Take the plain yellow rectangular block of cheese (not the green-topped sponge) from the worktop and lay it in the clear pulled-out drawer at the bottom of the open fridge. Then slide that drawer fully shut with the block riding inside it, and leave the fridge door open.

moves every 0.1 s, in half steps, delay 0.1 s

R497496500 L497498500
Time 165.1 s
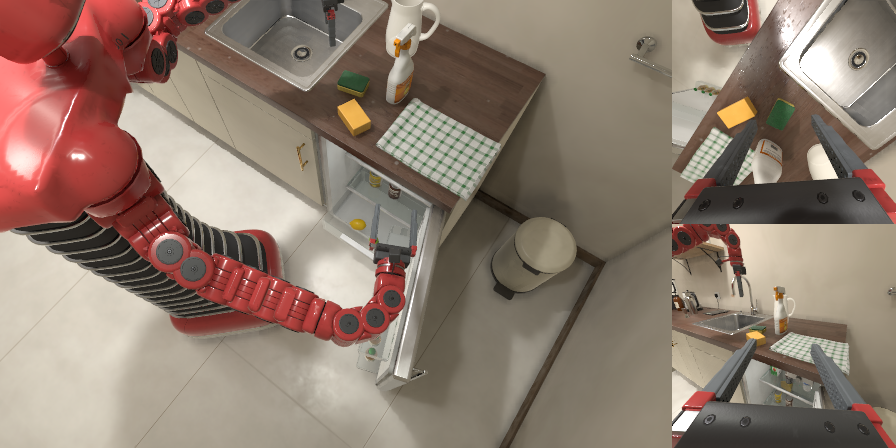C567 R533739364514507599598511486080e475727299 L492732503500600500485500599080e445670493

R492496488494500503500 L506500497493492496500
R488490473486500505500e494462479 L519504494485480490500
R478482444474502508500e483420453 L537508487470462479500
R468476418461502511500e477386440 L553512481456446473500e483544549
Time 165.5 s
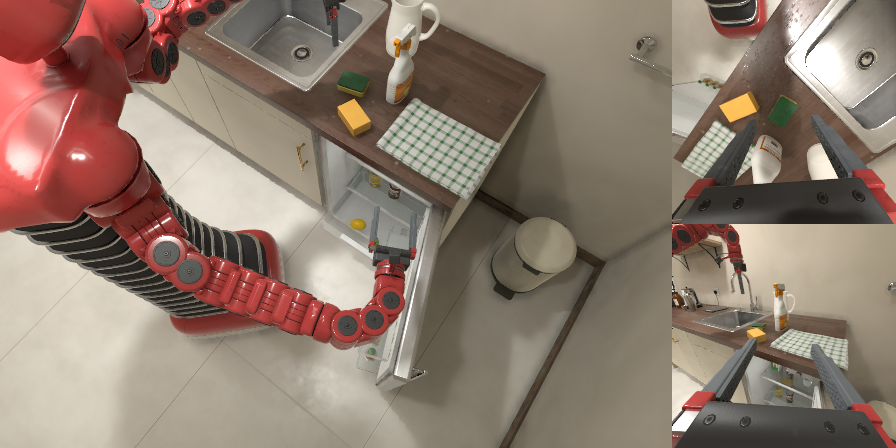C567 R532739361514512598598512485080e474724297 L495733502504600494478506597080e445671495

R457470390454504513500 L560510477444434470500
R451466374453506514500 L560506474437428471500
R447460364457510513500 L556498472433428478500
R444454361464514511500 L548494469430430483500
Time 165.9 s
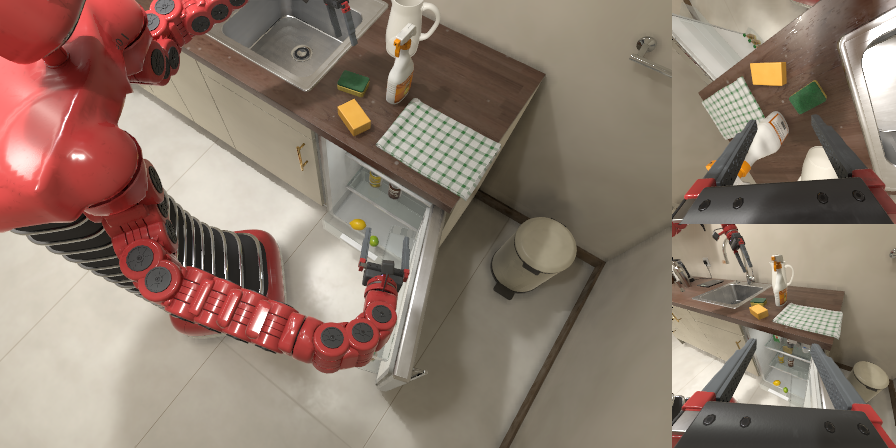C567 R525734341515539591596514478080e467703285 L506735498529590468446543573080e441681504

R444450361474516508500e429426438 L535490464428432493500e451528529
R443448362481520504500e423448438 L523484460428432502500e447520517
R444446364487524501500e419468436 L507482455429432520500e453508505
R444444364490528498500 L496480446430434533500
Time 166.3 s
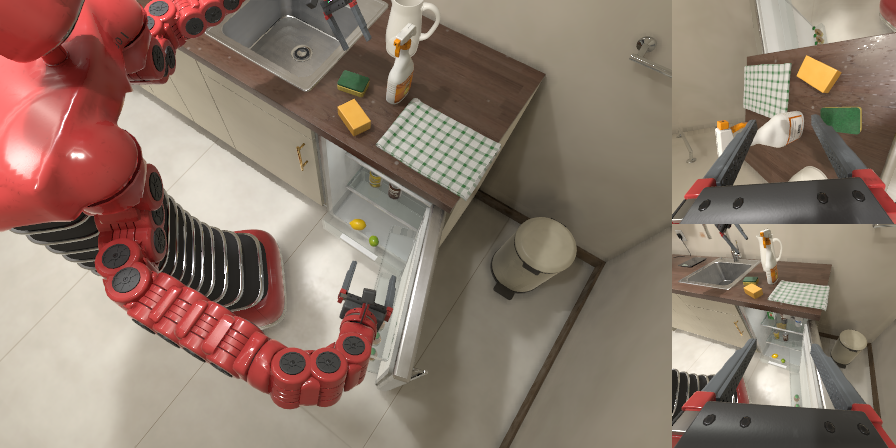C567 R516725316524554581592514464080e454687274 L513733492548571449427565521080e434690509

R445442368493530498500 L491478435437442547500
R444442369494534497500 L486478426441448557500
R448446379497534497500 L483480420448458562500
R453452394499532496500 L480484426456466558500
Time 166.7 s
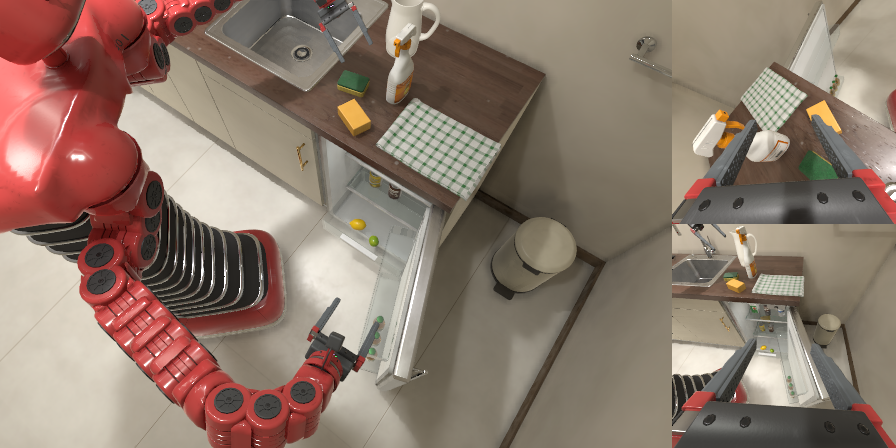C567 R506715291540558571583510445080e436682263 L511730480548564440412537469080e430689507

R465462418499524496500 L482486437467476547500
R474472440497518497500 L486492450476484536500
R484482465499512499500 L490496469485492522500
R491490484 L493496484
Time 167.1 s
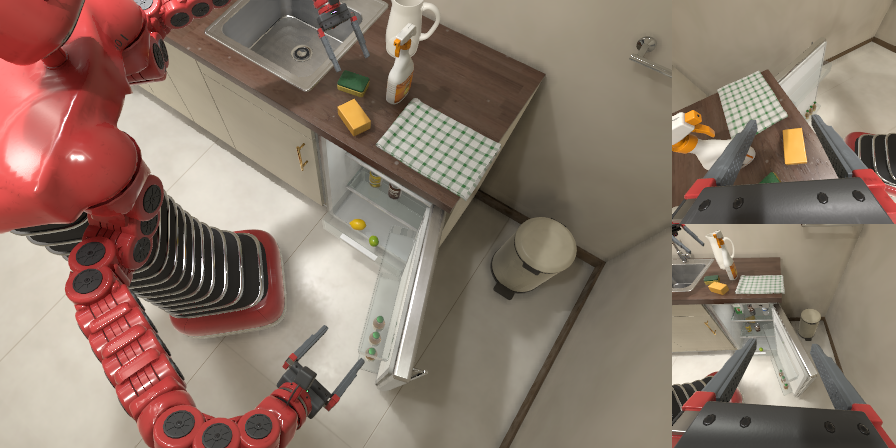C567 R500709277551558563574508433080e424679258 L509728468539564434413504451080e433683503

Re504524496 Le508554503
Le507554502
L499498501
Le508556503
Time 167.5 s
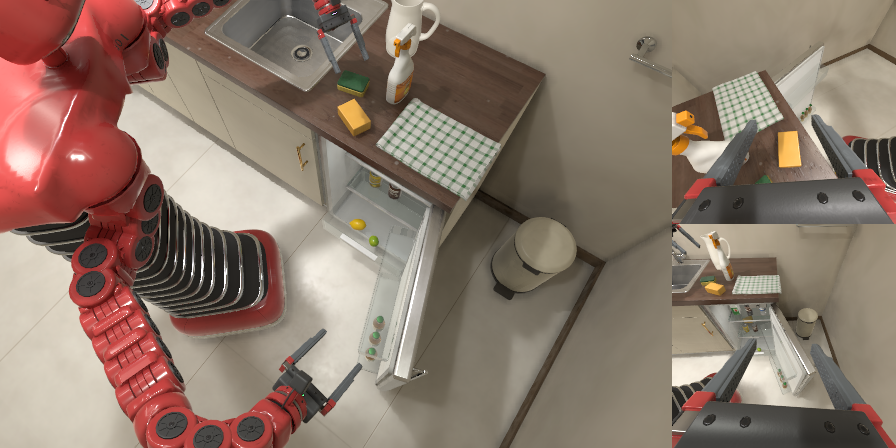C567 R499708276553558562573507432080e422681257 L508728467538563433413500451080e433683503

hold
hold
hold
hold
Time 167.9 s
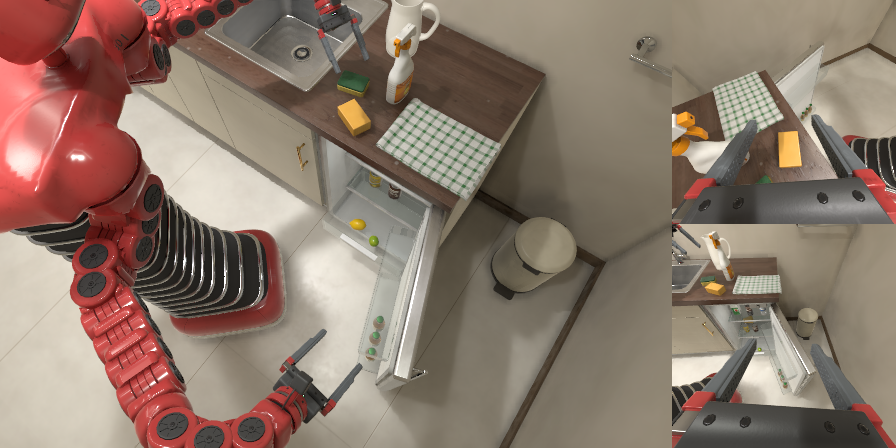C567 R499708276553558563573508432080e423681257 L509728467538563433413501451080e434689503

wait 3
R496496501 L496496501
hold
R496496501 L494496503
L496496501
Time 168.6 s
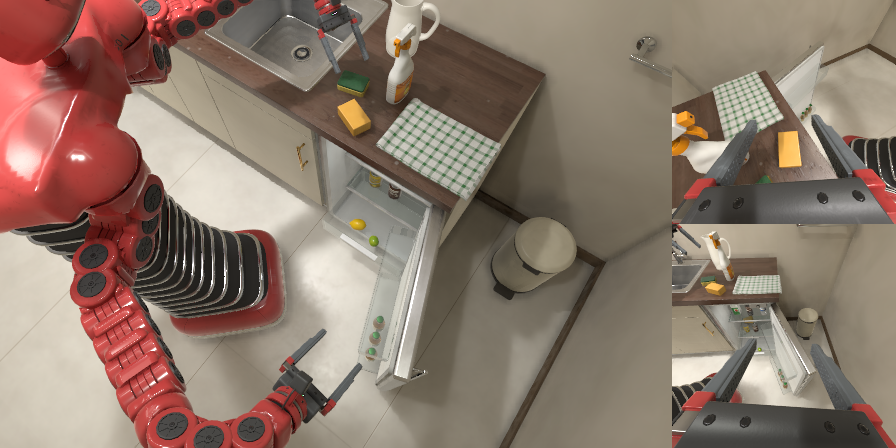C567 R499708276552558563573508432080e422681257 L508728467538563433413501451080e434690503

hold
hold
hold
R496504501 L497506500
R496516501e503520500 L497518500e504524499
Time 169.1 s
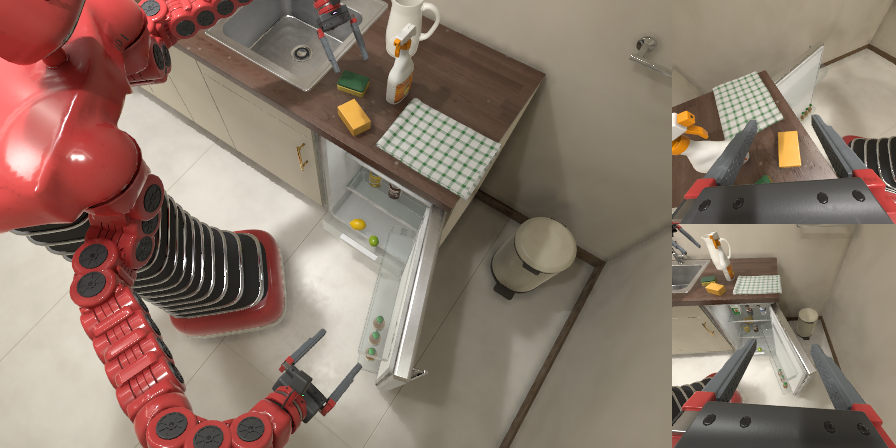C567 R499708276552558563573508432080e422681257 L508727467538563433413501451080e434689503

R497532500e500534500 L497532500e504540499
R499546501e503548500 L499546501e504552499
R499556501e503556500 L499556501e501554499
R499560501e501560501 L499562501e501558499
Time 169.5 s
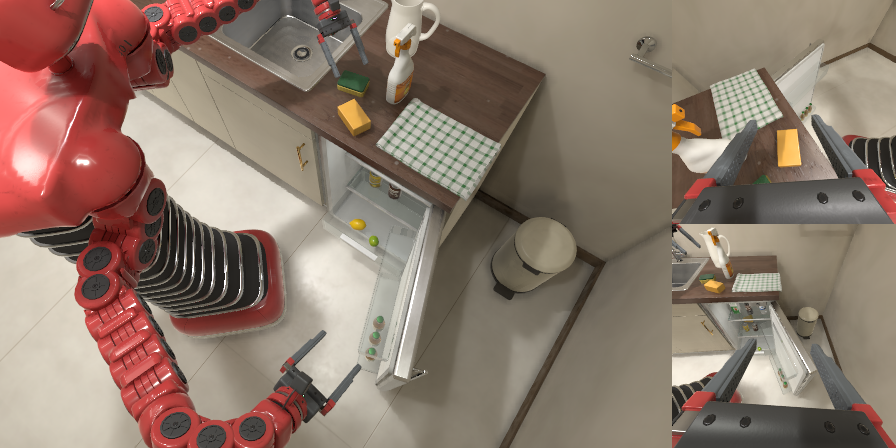C567 R499714276553558563573508432080e422687257 L508733467538563433413501451080e434695503

R499558501e501558501 L497558500e501556499
R497552500e503554500 L497552500e503554500
R496552501e503554500 L497552500e501554499
R497550503e501554501 L497550500e503554500
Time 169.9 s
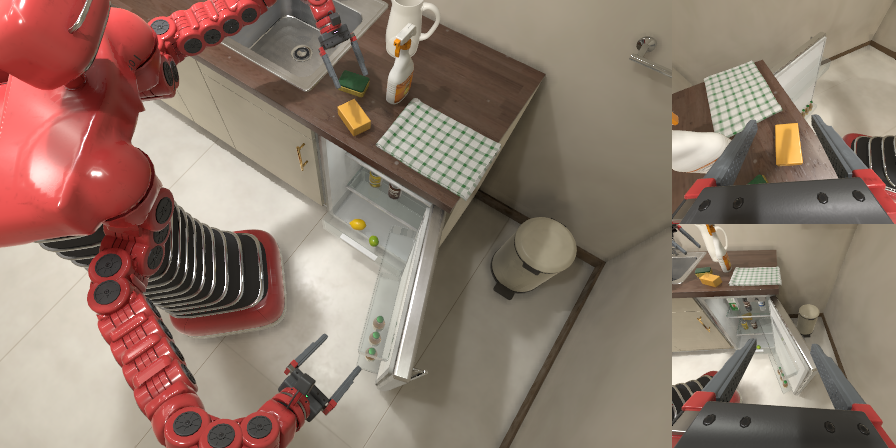C567 R499725276553558563573508432080e422698257 L508744467538563433413501451080e434706503

R499550501e501554501 L497552500e503556500
R499550501e503552500 L499552501e504554499
R499550501e503552500 L499552501e503554500
R497550500e503552500 L499550501e503554500
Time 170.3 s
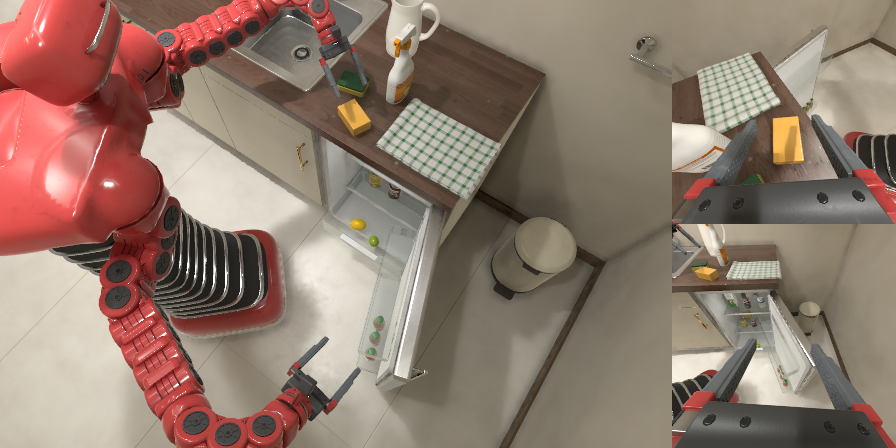C567 R499735276553558563573508432080e422708257 L508754467538563433413501451080e434716503

R497552500e503554500 L496550501e503554500
R497548500e503552500 L497548500e503552500
R499540501e501544501 L497540500e503548500
R499526501 L497526500
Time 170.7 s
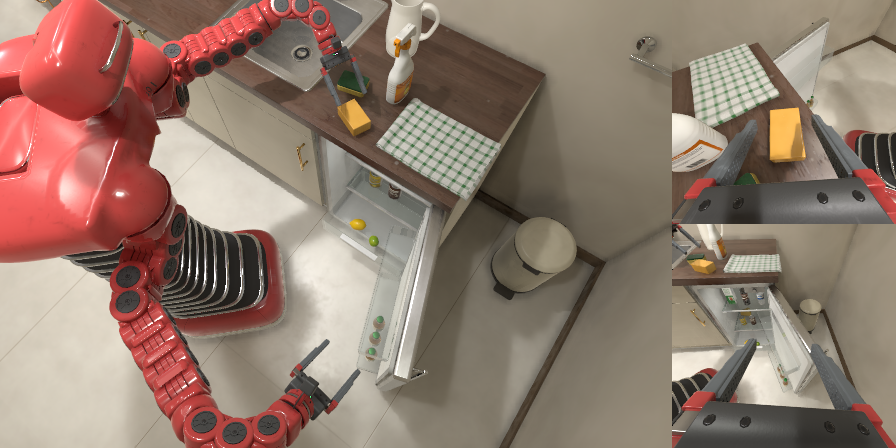C567 R499745276552558563573508432080e422718257 L508764467538563433413501451080e434726503

hold
hold
L499500501
hold
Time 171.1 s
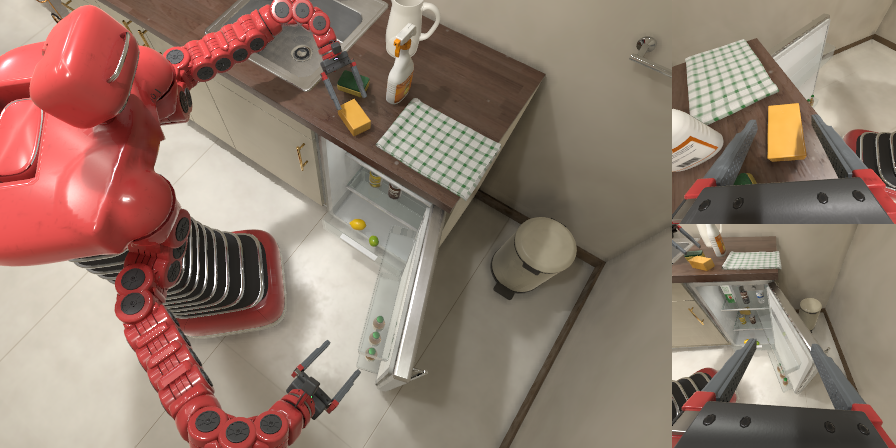C567 R499748276552558563573508432080e422721257 L508767467538563433413501451080e434730503

R497498500
hold
L497502500
L500516497
